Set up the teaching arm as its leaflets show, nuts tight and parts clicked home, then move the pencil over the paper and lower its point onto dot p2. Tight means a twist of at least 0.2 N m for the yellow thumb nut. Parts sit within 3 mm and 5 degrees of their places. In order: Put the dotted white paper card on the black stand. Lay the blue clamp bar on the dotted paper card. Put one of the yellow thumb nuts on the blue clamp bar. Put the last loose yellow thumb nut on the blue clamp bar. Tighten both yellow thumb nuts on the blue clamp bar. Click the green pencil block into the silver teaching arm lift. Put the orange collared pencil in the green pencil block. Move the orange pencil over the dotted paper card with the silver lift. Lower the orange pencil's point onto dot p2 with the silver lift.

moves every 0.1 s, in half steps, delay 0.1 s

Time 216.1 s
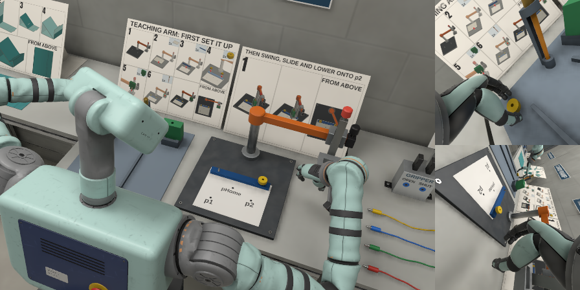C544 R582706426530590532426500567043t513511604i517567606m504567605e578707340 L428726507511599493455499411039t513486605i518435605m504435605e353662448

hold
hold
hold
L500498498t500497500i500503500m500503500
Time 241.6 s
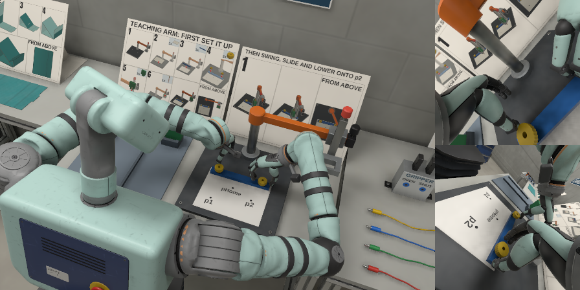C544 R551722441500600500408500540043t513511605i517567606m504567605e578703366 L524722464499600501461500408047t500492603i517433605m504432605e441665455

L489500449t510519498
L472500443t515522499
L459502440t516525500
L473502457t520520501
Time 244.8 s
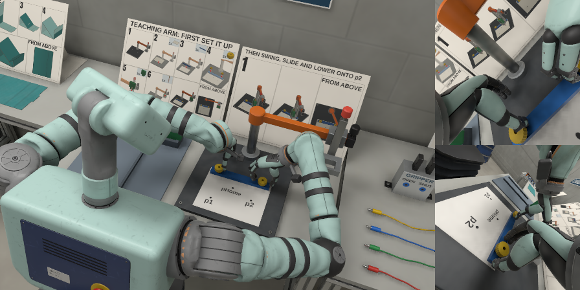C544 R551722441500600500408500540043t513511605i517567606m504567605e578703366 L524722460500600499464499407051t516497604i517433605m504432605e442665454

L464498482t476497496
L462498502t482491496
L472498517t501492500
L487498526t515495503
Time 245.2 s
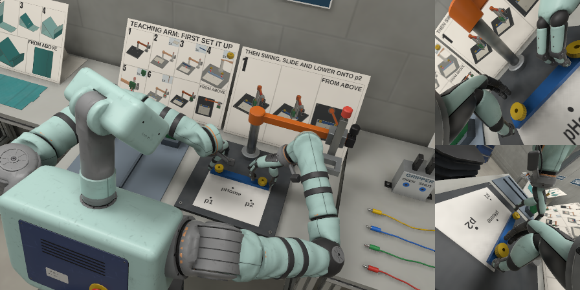C544 R550722441500600500408500540043t513511605i517567606m504567605e578703366 L518722458500600500462500407048t493493600i517433605m504432605e439664457

L501498528500500500500t517497504
L513496525t514498503
L524496514
L526496499
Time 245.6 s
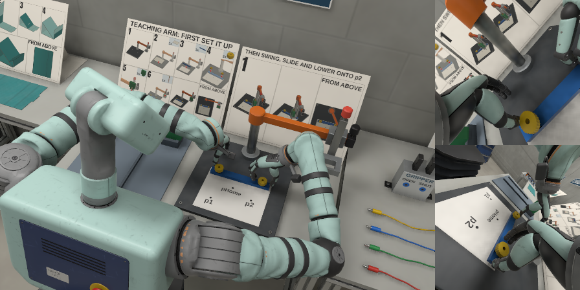C544 R551722441500600500408500540043t513511605i517567606m504567605e578703366 L520722464500600500462500407044t509489604i517433605m504432605e437665457

L522498482t504500500
L511498469t504501500
L496498462t504504500
L480498466t503508501
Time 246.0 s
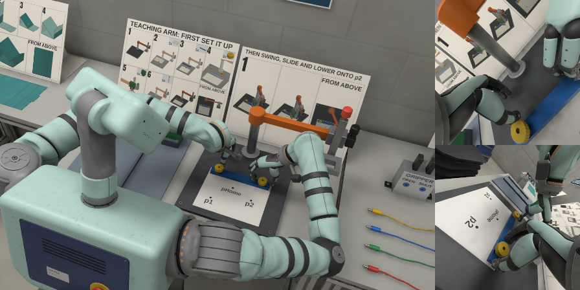C544 R551722441500600500408500540043t513511605i517567606m504567605e578703366 L524722461500600500462500407035t513480604i517433605m504432605e442665455

L467498475t500513501
L463500492t494517501
L465500512t492517501
L475498529t487512500
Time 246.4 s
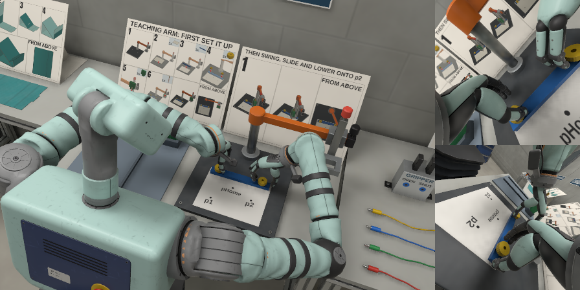C544 R551722440500600500408499540043t513511605i517567606m504567605e578703366 L520722457500600500463500407045t526490604i517433605m504432605e439664456

L492498537t486502500
L510498535t485494501
L523498528t487487501
L528498517t487478500
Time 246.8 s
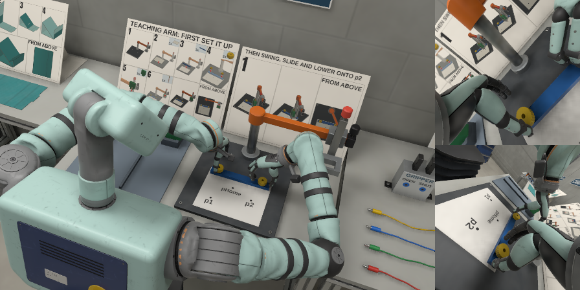C544 R550721440500600501408500540043t513511605i517567606m504567605e578703366 L519722461500600499462499408066t516511603i517433605m504432605e438665457

L526498503t491471500
L517498492t497466500
L502498484t505464499
L485498475t511464497
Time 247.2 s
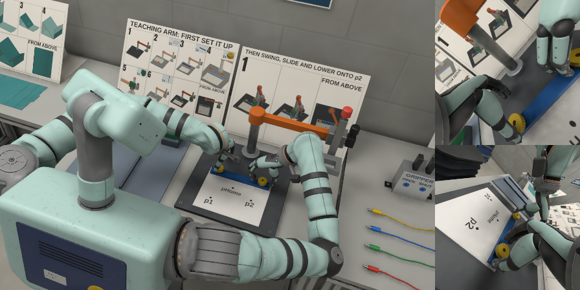C544 R551722441500600500408500540043t513511605i517567606m504567605e578703367 L523722458500600499462499408060t498505602i517433605m504432605e442666455

L469496471t513468496e485482510
L467494475t513474496
L480494486t511482497
Lt508489498
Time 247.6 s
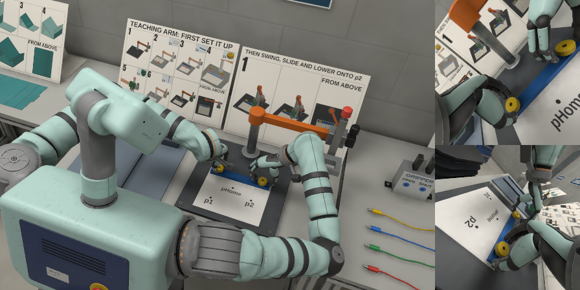C544 R551722441500600500408500540043t513511605i517567606m504567605e578703366 L518723453500600500462500407034t509479601i517433605m504432605e439663456

Lt507493500
L500494500t506496500
Lt505498501
Lt505500501
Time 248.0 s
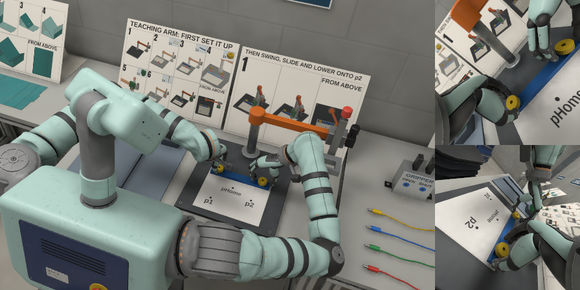C544 R551722441500600500408500540043t513511605i517567606m504567605e578703366 L517723453500600500462500407033t513478602i517433605m504432605e439663457

Lt504501501
Lt503502501
Lt501503501
R484496498 L497496512t500505501
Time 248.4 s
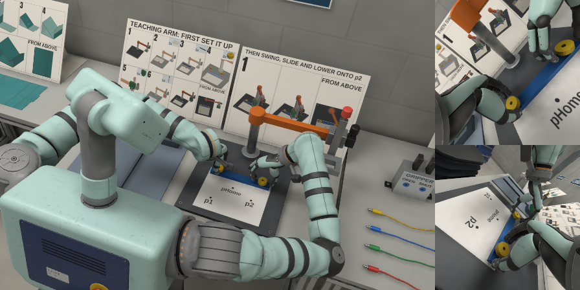C544 R551722441500600500408500540043t513511605i517567606m504567605e578703366 L518722453500600500462500407036t517481604i517433605m504432605e439663456

R459498494 L496494535t497506501
R450498499500498500500 L499492546t496505500
R453498511 L507494548t494498500
R464498522t500505499 L516496540t494490500
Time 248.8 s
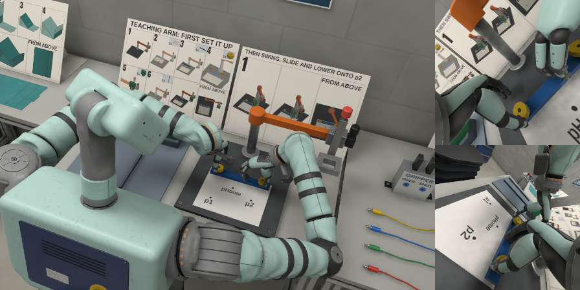C544 R544722440500600500408500539050t514505605i517567606m504567605e577704367 L518722459500600499462499408056t516501604i517433605m504432605e438664457

R479498532t497509499 L525496531t495482500
R498500536t495507499 L530498517t497473500
R518502532t494505499 L529498505t501467500
R530502517t498500500 L519498494t506462499
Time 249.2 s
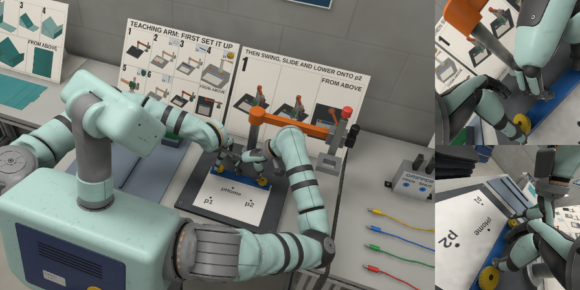C544 R540722446500600500408500539042t513513604i517567606m504567605e575704373 L522721461500600499461499408066t504511602i517433605m504432605e441665455

R536500498 L506506477t510464497
R530498483t501495501 L489506477t515464496
R519498470t502492501e507504473 L476506484t517467495
R502498466t505489502 L474506501t517472494
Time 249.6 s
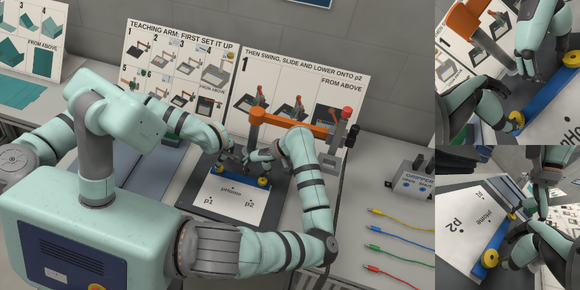C544 R546722446500600500408500539034t507521603i517567606m504567605e576703372 L522721457499600499462498408046t504491603i517433605m504432605e442664455

R487500469t510484502 L478506518t514476495
R476500478t513483503 L489506529t510477495
R469500491t521483503 L502506538
R473504507t527488504 L516508538t503473495
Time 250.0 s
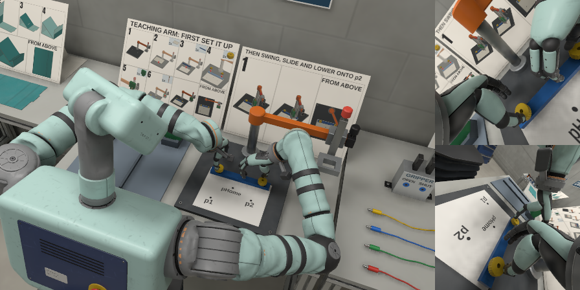C544 R543721442501600501408500538043t491511600i517567606m504567605e577704369 L518720459500600498461498408048t518493604i517433605m504432605e438663457

R480502522t532495504 L528508533t502469495
R495504527t535502504 L530506521t503463494
R511504523t534508502 L527506505t507459494
R523506512t533512500 L519506492t510456494
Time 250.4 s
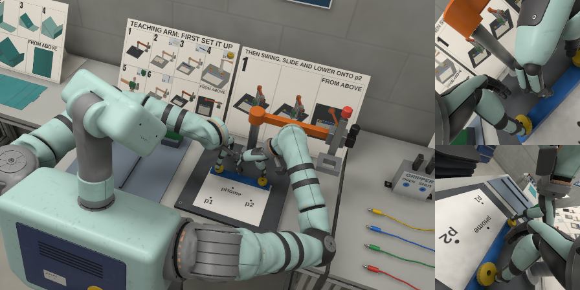C544 R541721447501600501407501538056t503499603i517567606m504567605e575703374 L523721461499600498461497408059t507504604i517433605m504432605e441665455

R532508495498504502500t528514499 L508506481t514456493
R538508476t524513498 L491506471t517457493
R540508456t522509498e511508455 L474506465t519461492
R531508454 L473508469t519468492
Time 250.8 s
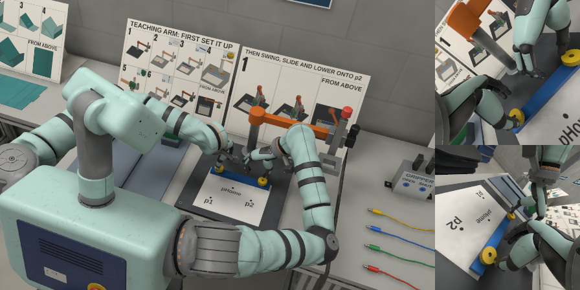C544 R548721446501600500407501538036t512518603i517567606m504567605e577701373 L521720456499600498462498408041t506487603i517433605m504432605e442664455

R515510468t522496499 L488510483t516477493
R503510490t506495500 L502508496t513487496
Rt486495502 Lt513492498
Rt481496503 Lt513496499
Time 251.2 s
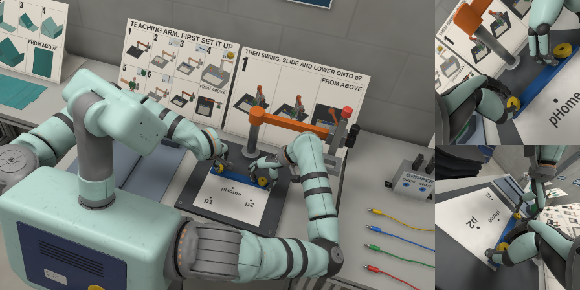C544 R551722441500600500408500539040t533515602i517567606m504567605e578703367 L518721452500600500462500408027t513472601i517433605m504432605e440663456

Rt484497502 Lt512498500
Rt491505500i500495500m500495500 Lt500502502i500505500m500505500
Rt496505500 Lt492508503
Rt498505500i500495500m500495500 Lt489508503i500505500m500505500
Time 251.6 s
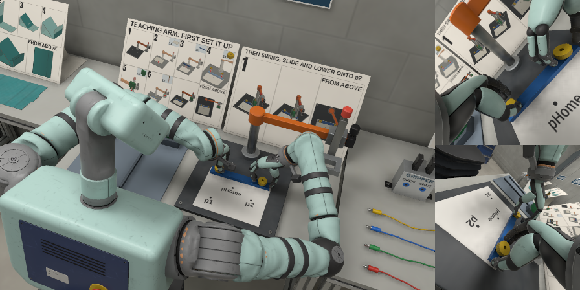C544 R551723441500600500408500539039t514513605i517565606m504565605e578703367 L519722453500600499462499407027t523474602i517435606m504434605e440663456

Rt499504500i500494500m500495500 Li500506500m500505500
Rt499504500i500494500m500495500 Li500506500m500505500
Rt500504500i500494500m500495500 Lt497501500i500506500m500505500
Rt500505500i500494500m500495500 Li500506500m500505500
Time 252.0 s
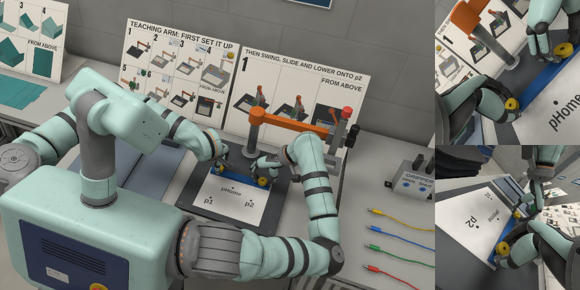C544 R551722441500600500408500539027t513518605i517558606m504559605e578703366 L519722453500600500462500407027t514481605i517442606m504440605e440663456

Rt500505500i500499500m500495500 Lt499500500i500506500m500505500
Rt500505500m500495500 Li500506500m500505500
Rt500504499i500495499m500499499 Li500501500m500505500
Rt501511497i500489497m500497498 Lt500494499i500505498m500501499
Rt501516495i500486496m500495498 Lt501486497i500509497m500503498
Rm500495498 Lt502479494i499514495m500506497
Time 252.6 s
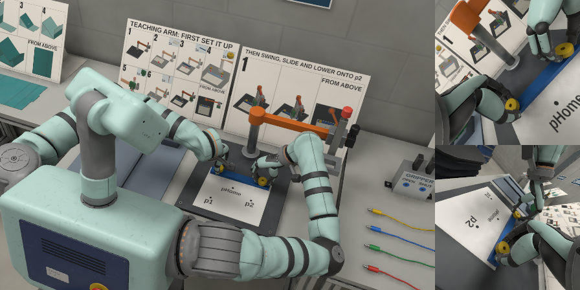C544 R551722441500600500408500539021t513522605i518556606m503555605e578703366 L519722453500600500462500407022t513481605i518447606m504445606e440663456

Ri499487496m500494498 Lt502478493i499515494m500507497
R498496498500510500500t501515495 L498498498500512500500i499516494m500508497
R498496498500528500500 L496498498500530500500
R498496498500542500500t502516495i499486496 L496496498500540500500
R498496498500546498500t503518495i499485496 L498496498500544500500t500479493
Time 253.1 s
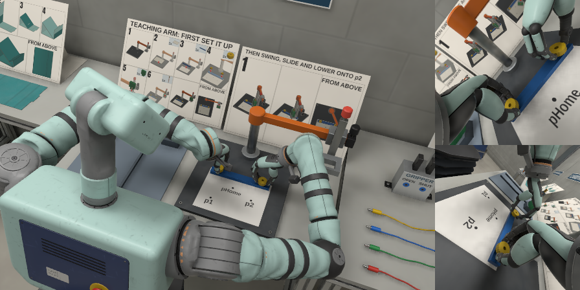C544 R551722441500600500413500548020t512523604i518556606m503555605e578703364 L519722453500600500452500412019t514479604i518447605m503446605e438664457

R498496500502546498500t505520494i499484495m501493498 L496496498500546500500
R500498500502546500500t507521493m501492497e496514478 L496498498500546498500
R500498498500546500500i498484494 L496498500500546498500
R498496498500546500500t509521493 L496496500500546500500
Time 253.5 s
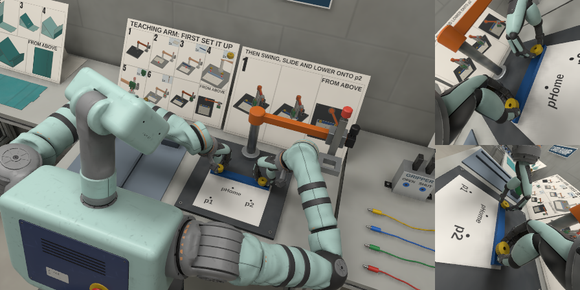C544 R551722441500600500434500575019t508523604i520555606m504555605e578705358 L519722452500600500426500433019t514478604i518447605m503446605e430668461

R498496498500536500500t510521493 L496496500500536500500
hold
Rt513521493
R498496498
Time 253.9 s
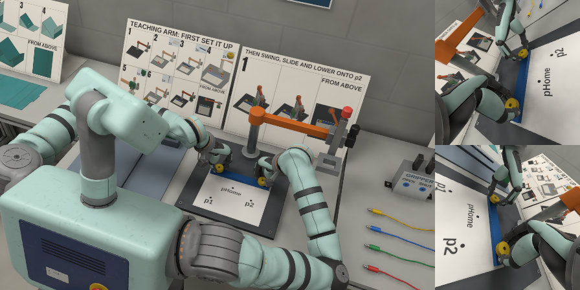C544 R551722441500600500454500589018t507524604i519554606m504555605e579705355 L519722452500600500412500453019t515479604i518447605m503446605e426670462

Lt498479493
Rt514522492i497484494
hold
R498496498500514500500 L496496500500512500500
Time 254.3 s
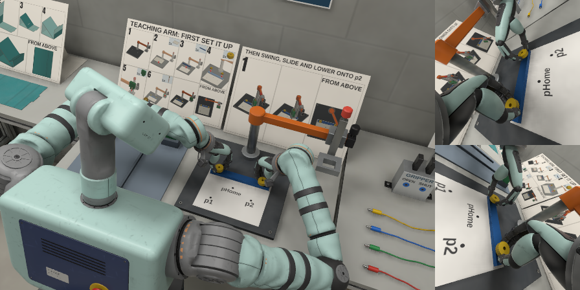C544 R551722441500600500454500589018t508523604i519554606m504554605e579705355 L519722452500600500412500453019t515479604i518447605m503446605e426670462

R498496498500534500500t514522492e498506496 L496496500500532500500
R496496498500546498500 L496498500500544500500
R496496498500550498500 L496496500500548500500
R496496498500540500500 L496496502500550498500t497479493
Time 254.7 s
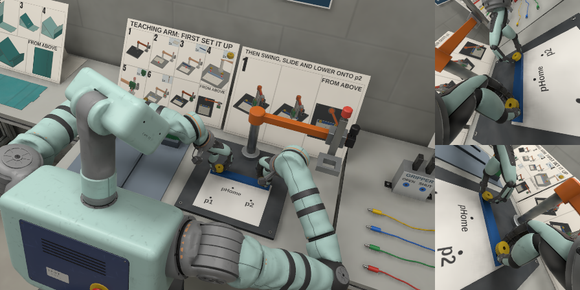C544 R551722441500600500473500596019t509523604i518555606m504554605e579705354 L519722452500600500404500472019t514479604i518447605m503446605e424672463

L496498502500550498500
L498496502500538500500
L498496502500518500500
hold
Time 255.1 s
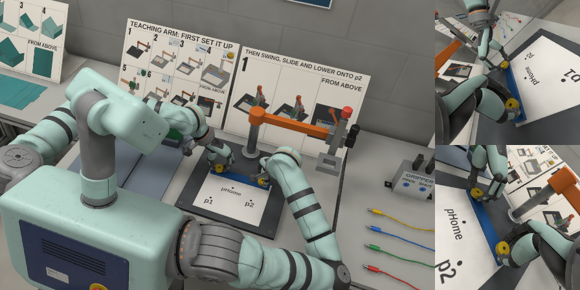C544 R551722441500600500490500599019t508523604i518555606m504554605e579704354 L518722452500600500400500506019t515479604i518447605m503447605e422674463

hold
R496494498500490500500t511517495i499487496m499495498 L498494502500486500500t496484495i500512496m501505498
R496492498500478500500t504506499i500496499m500498499 L498492502500476500500t498494499i500504499m500502500
R496492498500484500500t500499500i500501500m500501500 L496492502500482500500t500501500i500499500m500499500
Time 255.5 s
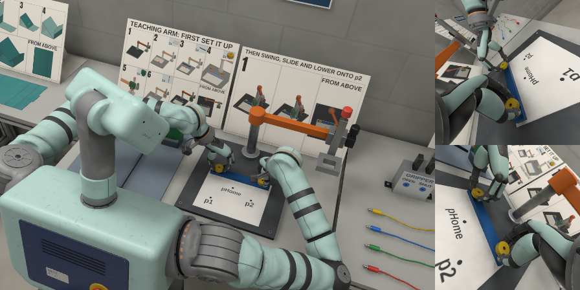C544 R551722441500600500486500599019t509523604i518555606m504554605e579704354 L519722452500600500400500504019t515479604i518447605m503447605e422674463

Rt500499500i500501500m501502500 Li499498500
Rt500498500i500502500m501502500 Lt500501500i499498500m500498500
Rt500498500i500502500m500502500 Lt500502500i500498500m500498500
Rt501495500i500505500m500506500 L498496498t500505500i500493500m500493500
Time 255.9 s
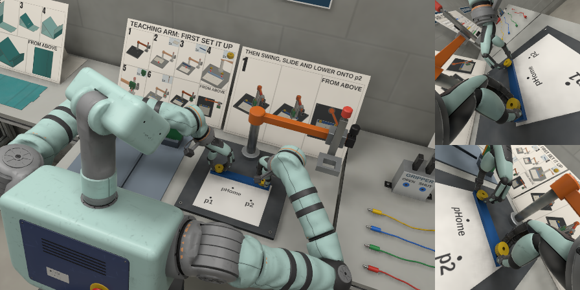C544 R551722441500600500479500598023t508521604i518557606m504556605e579704354 L518722452500600500400500496024t515481605i518445606m503445605e422673463

Rt503489500i500510500m500512500 Lt499510500i500486499m500489500
Rt504491500i500509499m500510500 Lt498507500i500488500m500489500
Rt503494500 Lt498504500i500494500m500493500
Li500499500
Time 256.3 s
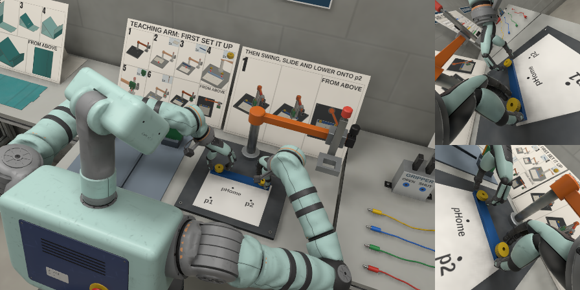C544 R551722441500600500479500598041t510512604i518566606m504566605e580704354 L518722452500600500400500496041t514489605i518433605m503435605e422673463

Rt501500500
Rm499500500
hold
L498498500
R498498500
hold
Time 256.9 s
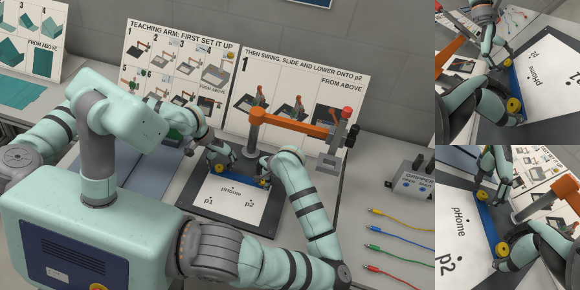C544 R551722441500600500479500598044t512511604i518568605m503568605e580704354 L518722453500600500400500496044t513489605i518432605m503432605e422673463

hold
hold
L498500498500494500500
L498502498500488500500t500496500i500503500m500503500
Lt500494500i500505500m500505500
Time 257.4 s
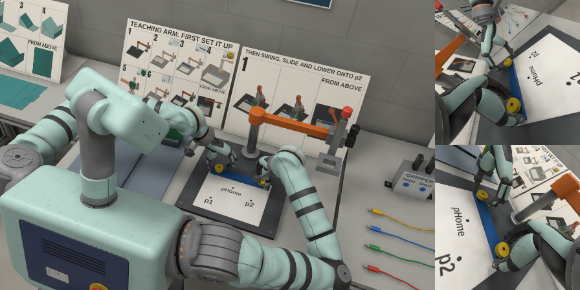C544 R551722441500600500479500598044t512511604i518568605m503568605e579704354 L519722453500600499400500494044t513489605i518432605m503432605e422673463

Li500505500m500505500
L498498500500498500500t499495500i500505500m500505500
Lt499496500i500505500m500505500
Lt500495500i500505500m500505500
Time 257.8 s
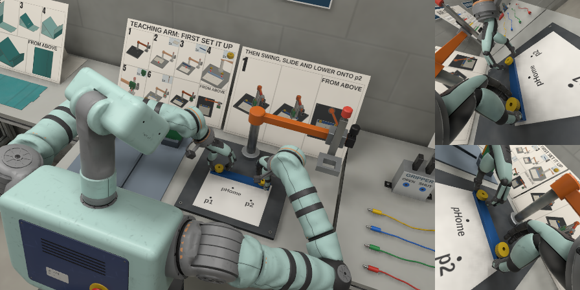C544 R551722441500600500479500598044t512511604i518568605m503568605e579704354 L519722453500600499400500490034t513484605i518437605m503438605e423673463

Lt500495500i500505500m500505500
Lt500501500i500505500m500505500
L498496498i500505500m500505500
Lt500501499i500506500m500505500
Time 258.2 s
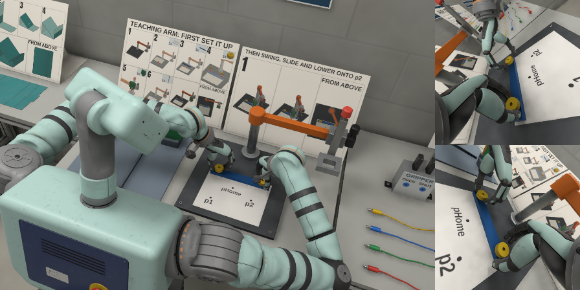C544 R551722441500600500479500598044t512511604i518568605m503568605e579704354 L518722453500600499401500490025t513482605i518443605m503444605e423673463

L498496498500504498500i500502500m500505500
L496496498500520498500i500500499m500505500
L496498498502538500500t500498500i500503499m500501500
R498496498 L496498498500548500500t501490499i500508498m500503499
